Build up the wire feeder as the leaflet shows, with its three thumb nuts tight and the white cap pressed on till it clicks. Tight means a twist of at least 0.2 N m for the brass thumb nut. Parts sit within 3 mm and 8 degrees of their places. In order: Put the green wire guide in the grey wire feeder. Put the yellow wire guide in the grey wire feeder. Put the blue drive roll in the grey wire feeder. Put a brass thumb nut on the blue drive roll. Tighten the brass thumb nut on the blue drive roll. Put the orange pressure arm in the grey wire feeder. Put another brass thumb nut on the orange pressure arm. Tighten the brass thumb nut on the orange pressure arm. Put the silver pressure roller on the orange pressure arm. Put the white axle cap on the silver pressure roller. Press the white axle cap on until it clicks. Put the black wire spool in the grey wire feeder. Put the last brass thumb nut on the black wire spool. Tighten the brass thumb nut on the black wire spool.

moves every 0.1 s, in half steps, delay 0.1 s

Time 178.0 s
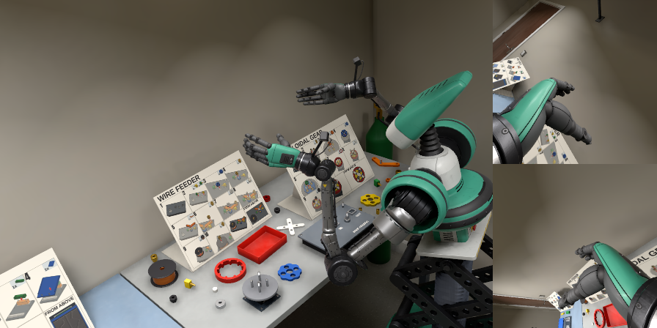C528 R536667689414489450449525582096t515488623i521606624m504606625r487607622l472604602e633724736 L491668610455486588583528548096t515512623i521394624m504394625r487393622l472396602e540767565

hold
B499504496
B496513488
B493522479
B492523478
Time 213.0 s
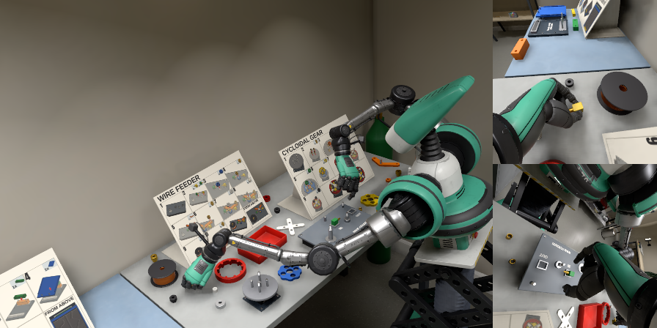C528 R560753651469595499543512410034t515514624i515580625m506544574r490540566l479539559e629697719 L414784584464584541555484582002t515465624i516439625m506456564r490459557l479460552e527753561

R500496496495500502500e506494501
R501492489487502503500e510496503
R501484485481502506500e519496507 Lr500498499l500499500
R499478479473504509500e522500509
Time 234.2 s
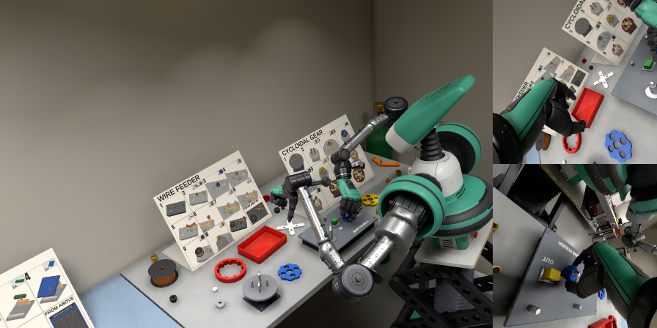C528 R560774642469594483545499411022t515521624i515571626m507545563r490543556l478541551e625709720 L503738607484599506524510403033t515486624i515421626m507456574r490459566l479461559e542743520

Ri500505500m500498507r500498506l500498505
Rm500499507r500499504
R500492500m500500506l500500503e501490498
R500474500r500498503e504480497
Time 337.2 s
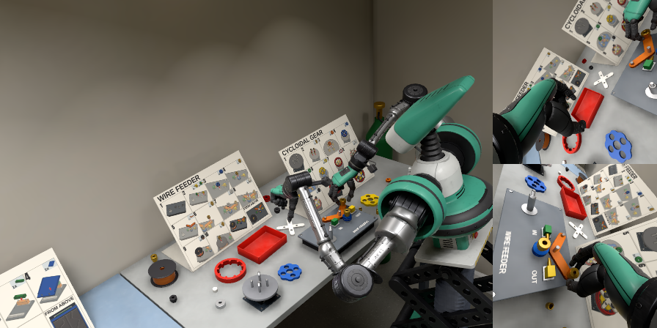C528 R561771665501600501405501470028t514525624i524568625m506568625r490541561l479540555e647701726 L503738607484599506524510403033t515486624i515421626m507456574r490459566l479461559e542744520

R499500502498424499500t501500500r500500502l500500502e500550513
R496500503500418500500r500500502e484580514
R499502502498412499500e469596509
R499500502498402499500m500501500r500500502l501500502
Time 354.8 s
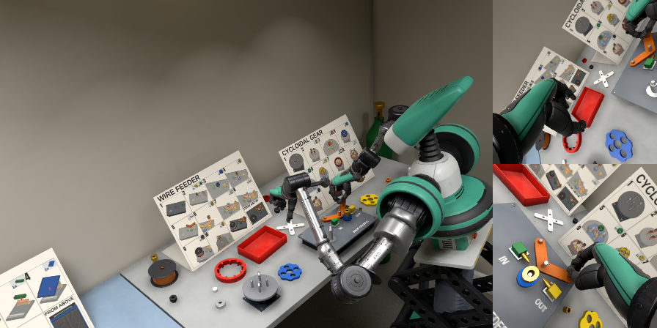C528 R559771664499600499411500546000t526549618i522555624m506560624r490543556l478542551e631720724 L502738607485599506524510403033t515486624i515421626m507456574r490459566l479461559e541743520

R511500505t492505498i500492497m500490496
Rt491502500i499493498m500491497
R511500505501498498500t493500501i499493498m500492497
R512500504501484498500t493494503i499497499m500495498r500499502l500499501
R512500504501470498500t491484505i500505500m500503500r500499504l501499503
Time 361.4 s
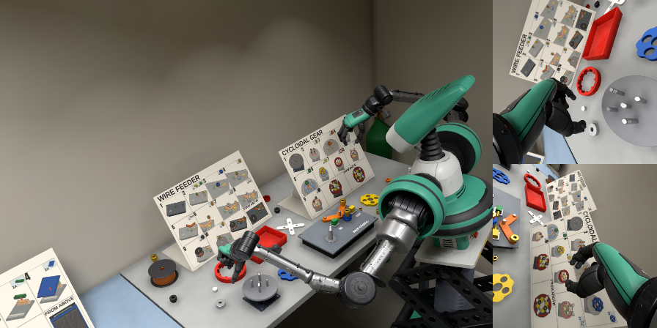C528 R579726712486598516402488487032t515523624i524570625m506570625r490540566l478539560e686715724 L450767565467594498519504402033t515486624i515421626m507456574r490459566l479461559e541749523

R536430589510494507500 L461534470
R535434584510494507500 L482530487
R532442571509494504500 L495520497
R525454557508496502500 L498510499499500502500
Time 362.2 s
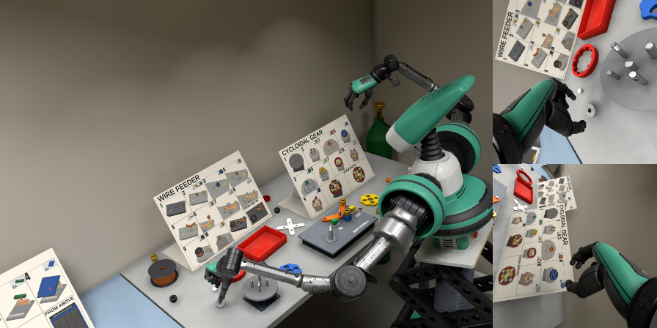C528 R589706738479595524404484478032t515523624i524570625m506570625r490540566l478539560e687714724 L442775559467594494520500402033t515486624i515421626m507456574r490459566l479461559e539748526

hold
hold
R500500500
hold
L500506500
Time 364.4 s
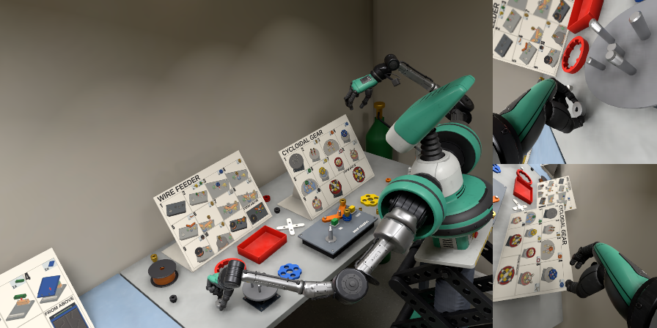C528 R589706738479595524404484478032t515523624i524570625m506570625r490540566l478539560e687714724 L442783559468594493520500402017t515476624i516433625m507456571r490460563l479461557e540752526

L530438521500508500500m500500497r500500497
L552440539500514500500m500500497l500500498
L572442553502518501500m500500497r500500497l500500498
L586446565503522499500
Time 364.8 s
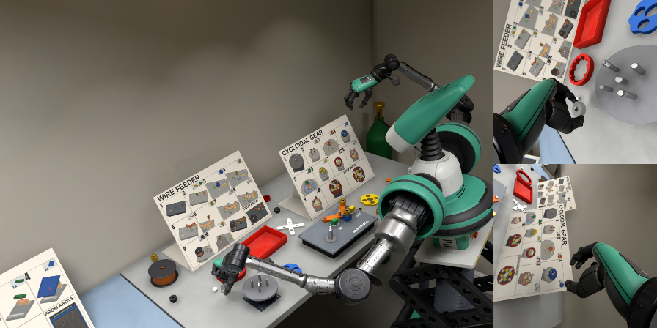C528 R589706738479595524404484478032t515523624i524570625m506570625r490540566l478539560e687714724 L452771566466594496511500401016t515476624i516433625m507456567r490460560l479461554e543750522

L594450571504526497500t501483496m500500497r500499497l500499498
L595456574502526496500
L597462574502526496500
L599466575502526496500m500499498r499499499l500499499
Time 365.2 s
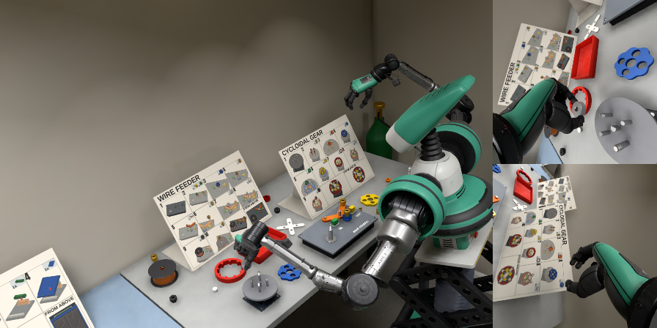C528 R589706738479595524404484478032t515523624i524570625m506570625r490540566l478539560e687714724 L471762582467594503493501400016t515476624i516433625m507456564r490459557l479460552e546753520

L599470575502526496500
L599474575500526496500
L600476578500528496500t502483496r500499499l500499499
L600478578502528496500
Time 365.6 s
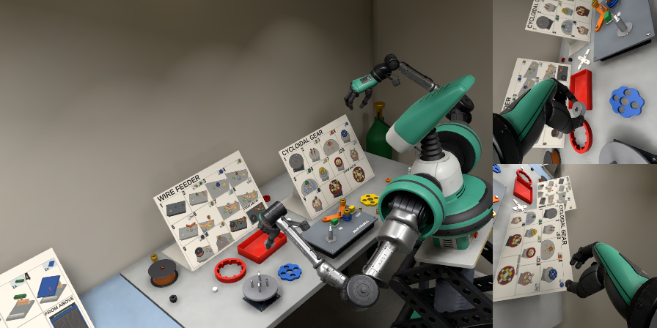C528 R589706738479595524404484478032t515523624i524570625m506570625r490540566l478539560e687714724 L491756598470595509475501403017t515476624i516433625m507455563r490458557l478459551e546753521

L600482578503528495500
L602484579503528495500
L602486579502526496500
L600490578503526499500
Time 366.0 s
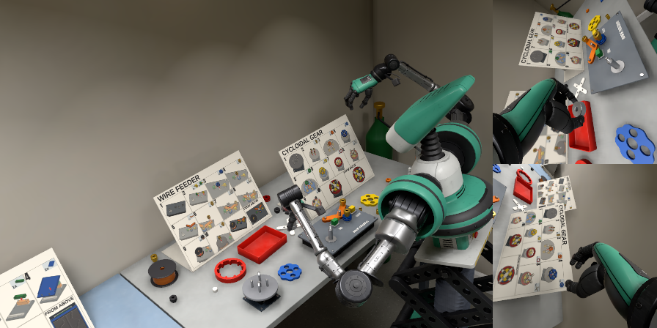C528 R589706738479595524404484478032t515523624i524570625m506570625r490540566l478539560e687714724 L512753615474596514457502410017t515476624i516433625m507455563r490458556l478458551e541751525

L602492579503528499500
L602496579503528499500
L602504579504528502500
L600510578503526504500
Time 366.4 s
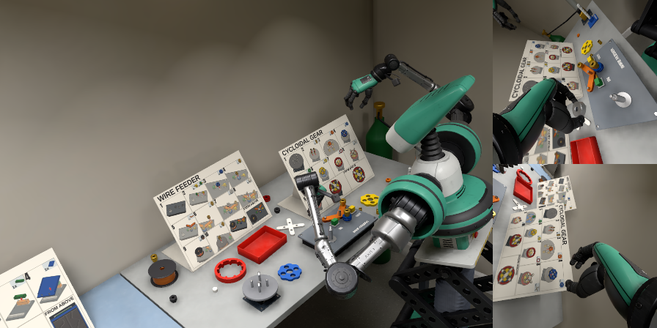C528 R589706738479595524404484478032t515523624i524570625m506570625r490540566l478539560e687714724 L533753632477595519440502420017t515476624i516433625m507455563r490458556l478458551e535754537

L599516575503526504500
L591522569503524504500
L575528557503518504500
L553530542503514504500
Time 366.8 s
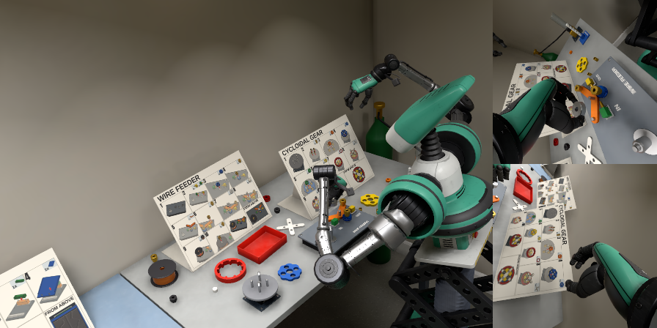C528 R589706738479595524404484478032t515523624i524570625m506570625r490540566l478539560e687714724 L550758646477595523428499430017t515476624i516433625m507455563r490458556l478458551e532759553

L529534523
L510534507
L503524499
L501512498
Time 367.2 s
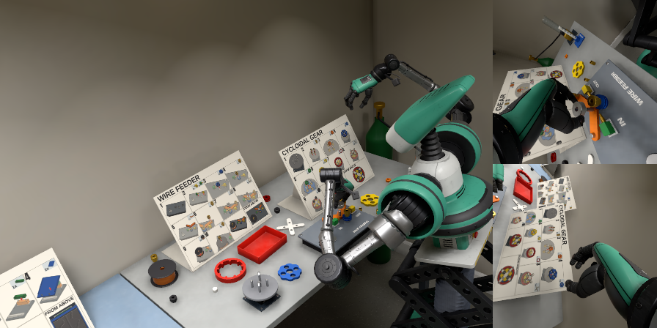C528 R589706738479595524404484478032t515523624i524570625m506570625r490540566l478539560e687714724 L554765649477594524426499433017t515476624i516433625m507455563r490458556l478458551e533762553

hold
hold
hold
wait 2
L499506502503500499500
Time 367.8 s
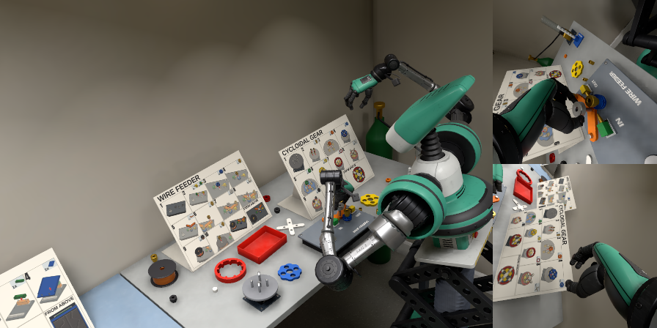C528 R589706738479595524404484478032t515523624i524570625m506570625r490540566l478539560e687714724 L554765649477594525426500433017t515476624i516433625m507455563r490458556l478458551e534762553

L499512502504500500500
L498512499
L501510498
L500508500
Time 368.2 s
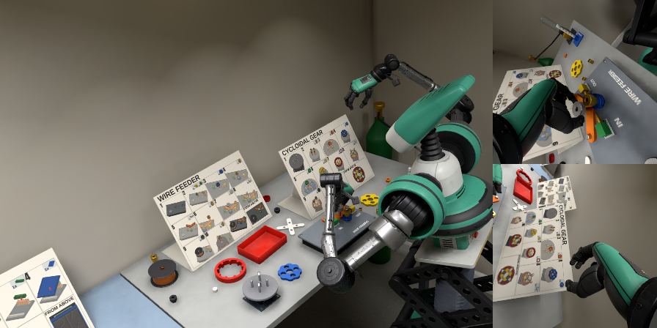C528 R589706738479595524404484478032t515523624i524570625m506570625r490540566l478539560e687714724 L554768649477594526426501433017t515476624i516433625m507455563r490458556l478458551e535763551

L500508500
hold
hold
hold
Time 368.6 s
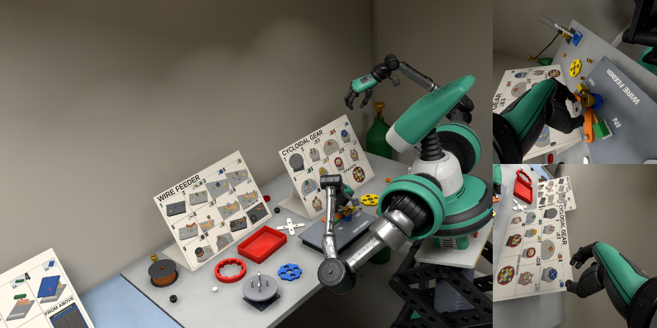C528 R589706738479595524404484478032t515523624i524570625m506570625r490540566l478539560e687714724 L554769649477594526426501433017t516476624i516433625m507455563r490458556l478458551e535763550

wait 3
L500508500
L500518500
L501522498
L503518499t501487497i501512497
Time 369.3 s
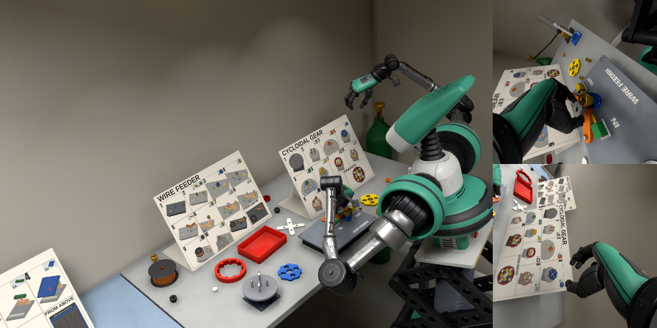C528 R589706738479595524404484478032t515523624i524570625m506570625r490540566l478539560e687714724 L554771649477594526426501433017t516476624i516433625m507455563r490458556l478458551e536764549

L502512501t500496499i500504499
Lt500501500i500499500
L500500500t500501500
Lt500501500i500498500
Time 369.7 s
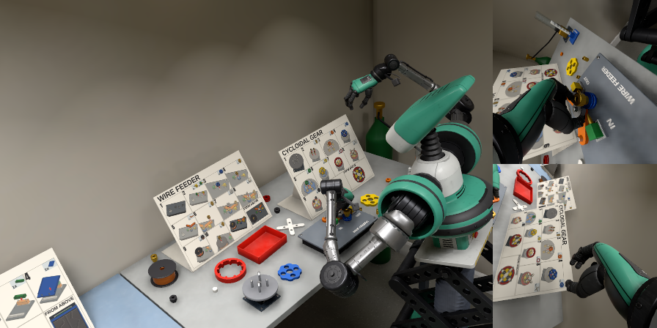C528 R589706738479595524404484478032t515523624i524570625m506570625r490540566l478539560e687714724 L554774649477594526426501433019t516478624i515431625m507455563r490458556l478458551e537764548

Lt500502500i500498500
Lt500504500i500496500
hold
Lt500502500i500497500m500501505r500502503l500501501
Li500498500m500501506r500502506l501502505
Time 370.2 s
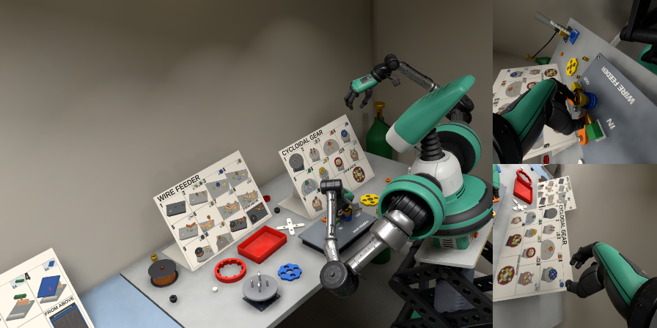C528 R589706738479595524404484478032t515523624i524570625m506570625r490540566l478539560e687714724 L554774649477594526426501433025t515482624i515427625m507455563r490458556l478458551e537764548

Lm500500507r500502506l500502504
Li500499500m499500506r500500503l501501506
Lm499500505r500500502
Lr500500502l501500504
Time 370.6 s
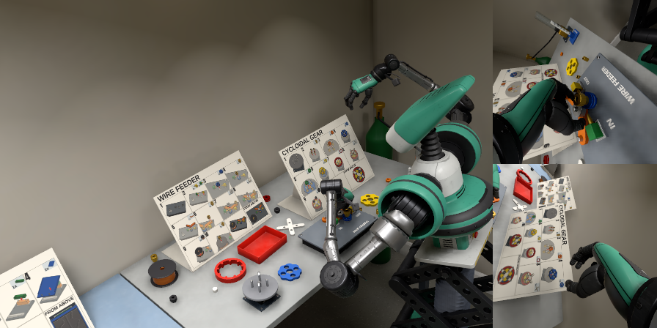C528 R589706738479595524404484478032t515523624i524570625m506570625r490540566l478539560e687714724 L554774649477594526426501433026t515482624i515425625m506456571r490460562l479461557e537764548

Lm500500502r500500502l500500502
Lr500500502
Lr500500502
hold
Lt500499500
L498482499i500501500
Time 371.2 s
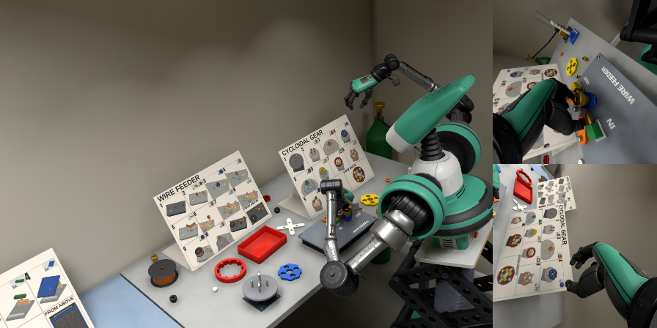C528 R589706738479595524404484478032t515523624i524570625m506570625r490540566l478539560e687714724 L554774649477594526426501433026t515482624i515425625m506457574r490460566l479461559e537764548

L495458497t500494499i500506499m500500499r500500499
L469458481499492497500t500497500i500503500m500500501r500500501
L433478460498484495500t500496500i500503500m501500500r500499500
L404496442499478493500t500502501i500498501m500500501r500500501
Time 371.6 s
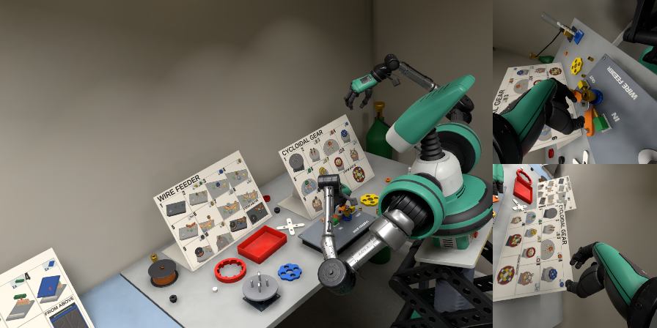C528 R589706738479595524404484478032t515523624i524570625m506570625r490540566l478539560e687714724 L547767645477594525430502429020t515478624i515428625m506457574r490460566l479461559e535760545

L390502435499474493500t500499500i500502500e519472416
Re502496496 L387504431498472495500t500501500i499500500
L386504433499470497500i500501500
L386502433498470499500
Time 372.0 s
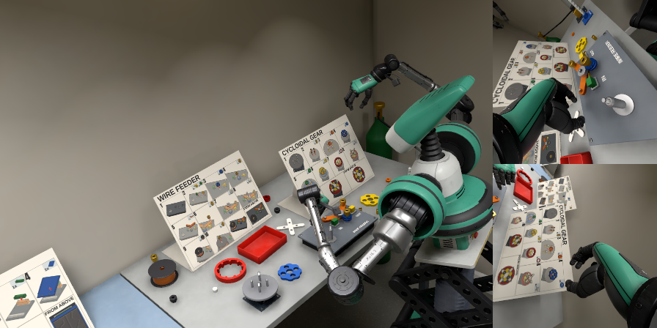C528 R589706738479595524404484478032t515523624i524570625m506570625r490540566l478539560e688713723 L524767630477595521446505416021t515478624i515428625m506457574r490460566l479461559e540753528

L389504432498472499500
L386502433499472502500
L386504433499470502500
L386504433499470502500
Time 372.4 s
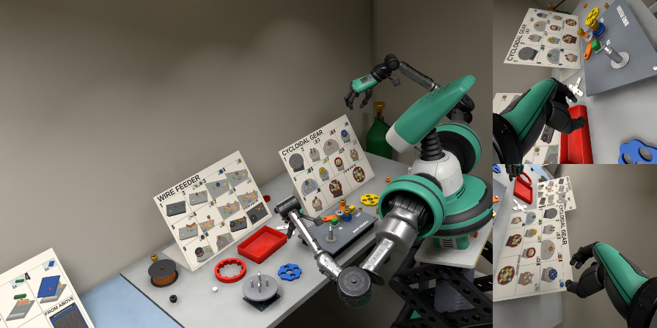C528 R589706738479595524404484478032t515523624i524570625m506570625r490540566l478539560e688713723 L500768616474595515464505407021t515478624i515428625m506457574r490460566l479461559e544748520

L387502431500470504500
L387502431500472504500
L386504433498472504500
L385504435498470504500
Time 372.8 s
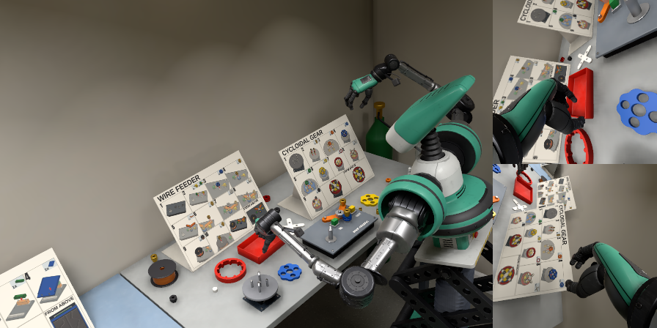C528 R589706738479595524404484478032t515523624i524570625m506570625r490540566l478539560e688713723 L476769601469595510484505401021t515478624i515428625m506457574r490460566l479461559e544746519

L385502435498470504500
L386502433496470503500
L385502435495470502500
L391504440495472502500
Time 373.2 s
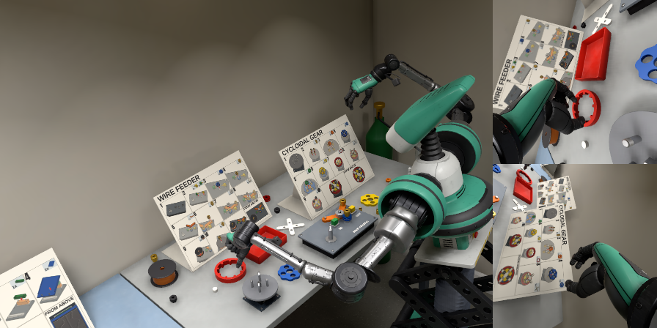C528 R589706738479595524404484478032t515523624i524570625m506570625r490540566l478539560e688713723 L453769585468595501505503400021t515478624i515428625m506457574r490460566l479461559e538745525

L403504448495474502500
L430512461495482502500
L460522478495488502500
L481526493
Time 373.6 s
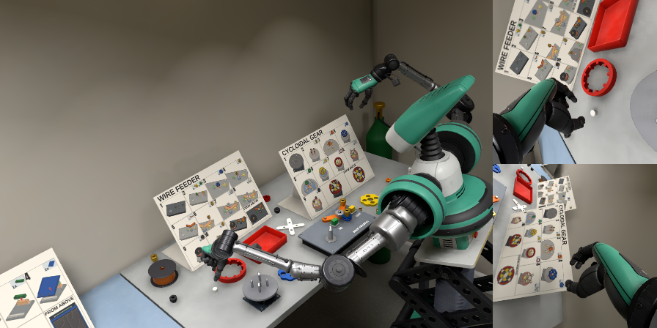C528 R589706738479595524404484478032t515523624i524570625m506570625r490540566l478539560e688713723 L438772576468595494519501402021t515478624i515428625m506457574r490460566l479461559e532744533

L494518499
L499510502499500502500
hold
hold
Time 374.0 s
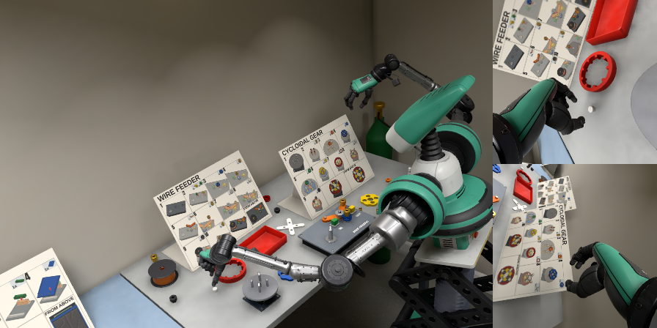C528 R589706738479595524404484478032t515523624i524570625m506570625r490540566l478539560e688713723 L437775576467594493520500402021t515478624i515428625m506457574r490460566l479461559e532745534

hold
hold
L502518501
L502538501
L502544501
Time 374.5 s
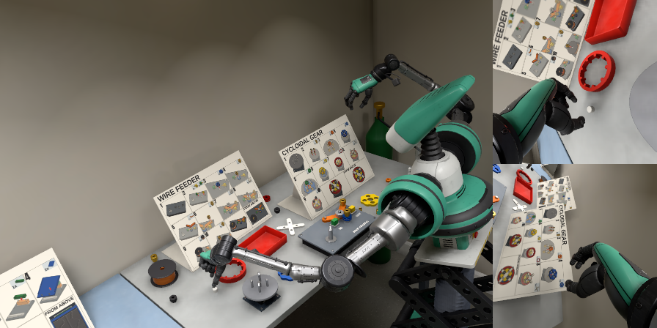C528 R589706738479595524404484478032t515523624i524570625m506570625r490540566l478539560e688713723 L437778576467594493520500402021t515478624i515428625m506457574r490460566l479461559e533747534

L500536500t500498500i500503500
L500530500t500496500i500505500
L500524500i500505500
L500514500t500496500i500505500
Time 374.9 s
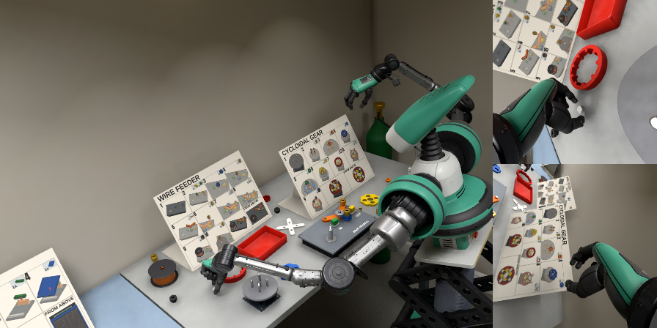C528 R589706738479595524404484478032t515523624i524570625m506570625r490540566l478539560e688713723 L437785576467594493520500402016t516475624i515432626m506457574r490460566l479461559e534749534

Lt500497500i500505500
Lt500497500i500505500
Lt499497500i500506500
Lt499496500i500506500
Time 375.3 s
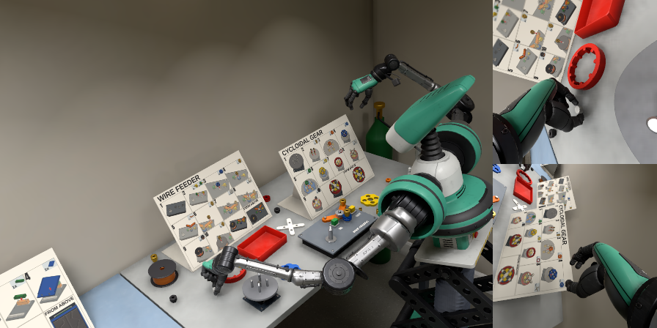C528 R589706738479595524404484478032t515523624i524570625m506570625r490540566l478539560e688713723 L437786576467594493520500402010t515472624i515438626m506457574r490460566l479461559e534749534

Lt500496500i501506500
Lt500496500i501507499
Lt500498500i500505499
L500498500t500493498i501509497m500500498r500500498l500500499
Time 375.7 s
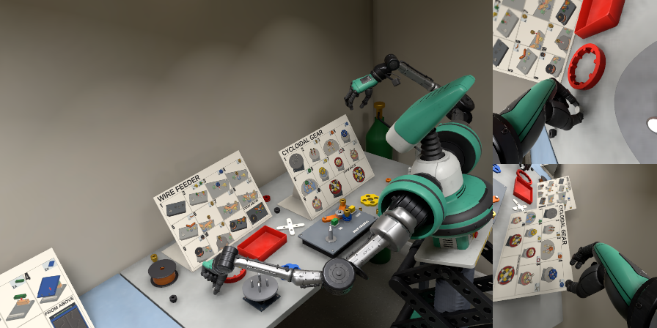C528 R589706738479595524404484478032t515523624i524570625m506570625r490540566l478539560e688713723 L437786576467594493520500402006t515470625i516442626m506457574r490460566l479461559e534749534

L500476500t501487496i502512495m500500497r500500497l501500497
L505452503500502500500t501492497i501508497m500500497r500500497
L530444517502508501500t501494498i501505498m500500497r500500497
L557450533504514500500m500500497r500500497l500500498
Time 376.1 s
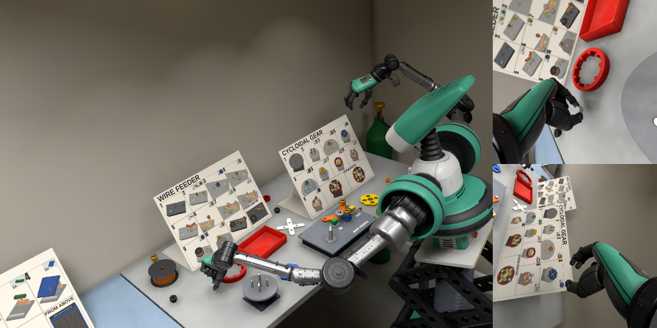C528 R589706738479595524404484478032t515523624i524570625m506570625r490540566l478539560e688713723 L439778578467594494518500402005t515470624i516443625m506456571r490460563l479460557e534747532

L583458545504520500500t501493498i501506498m500500497r500500497l500500498
L600462556504526500500t501491498i501508498m500500497r500500497l500500498
L610468563504528497500t501490498i501509497m500500497r500500497l500499498
L611472564504528497500t502489497i502511496m500500497l500499498e525490463
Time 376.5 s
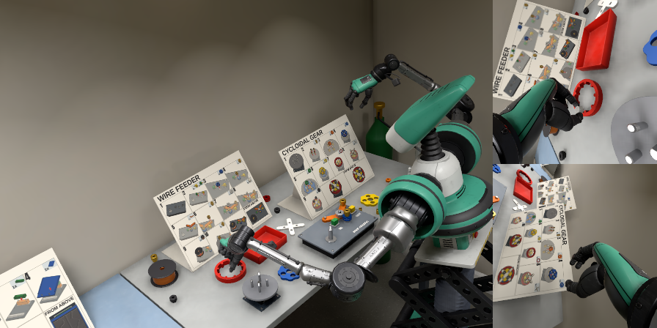C528 R589706738479595524404484478032t515523624i524570625m506570625r490540566l478539560e688713723 L458770589466594502501503400005t515469624i516442626m506456567r490460559l479460554e540746523

L611474564504530497500t502488496i502512495m500500497r500499498l500499498e519490471
L611476564502530496500t502486496i502513495m500500497l500499498
L610476565500528496500r500499499
L612478566500528496500m500499498r499499499l500499499
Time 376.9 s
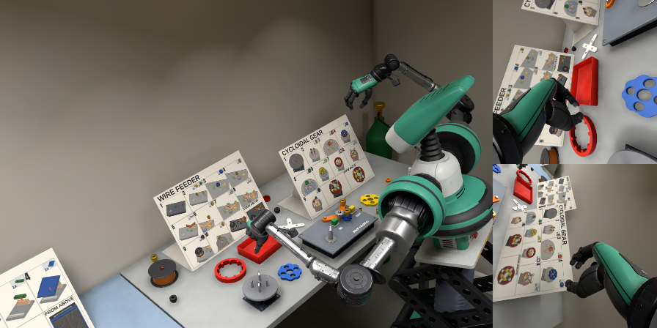C528 R589706738479595524404484478032t515523624i524570625m506570625r490540566l478539560e687714724 L481765603468594509481503402004t515469624i516443625m506456564r490459557l478459552e543744519

L613482565500528496500
L612482566500530496500
L612482566502530496500r500499499
L612482566502528496500
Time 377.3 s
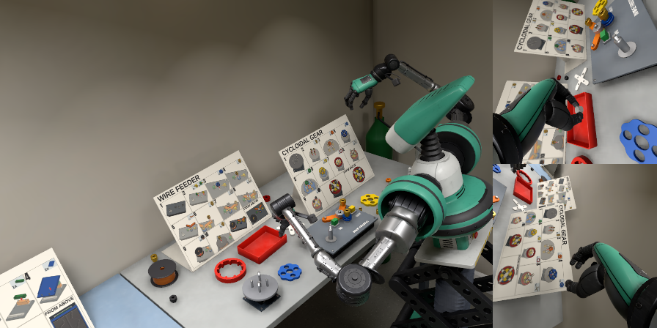C528 R589706738479595524404484478032t515523624i524570625m506570625r490540566l478539560e687714724 L504761617473595515461503408005t515469624i516443625m506455563r490458557l478458551e541745521

L612484566501528498500
L612486566501528498500
L612488566500530500500
L612490566502530501500
